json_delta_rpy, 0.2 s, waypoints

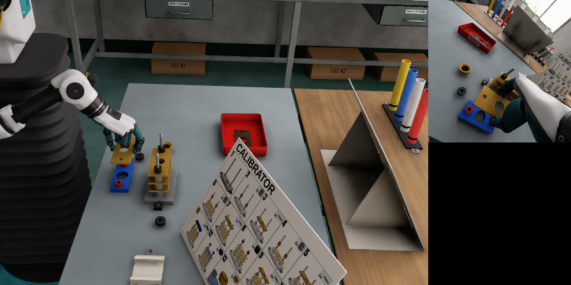R 350 -298 916, 0 1 -100, 99 -10 0, 45, tips 15 17 124, 24 77 125, 6 77 125, -10 42 56, -22 42 51. Base. Camera 498 -1347 1683, 8 81 -58, 100 -8 3

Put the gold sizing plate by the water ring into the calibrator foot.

{"arm": {"position": {"x": 16.0, "y": -3.7, "z": 32.8}, "rotation": {"roll": 0.0, "pitch": 0.1, "yaw": 0.0}, "grip": 0.32, "thumb": {"thumb_x": 4.4, "thumb_y": 41.9, "thumb_z": -14.2}, "index": {"index_x": -1.9, "index_y": -21.6, "index_z": -5.2}, "middle": {"middle_x": -0.5, "middle_y": -22.6, "middle_z": -7.2}, "ring": {"ring_x": -0.5, "ring_y": -0.5, "ring_z": 0.5}, "little": {"little_x": 0.6, "little_y": -0.9, "little_z": 0.6}}}
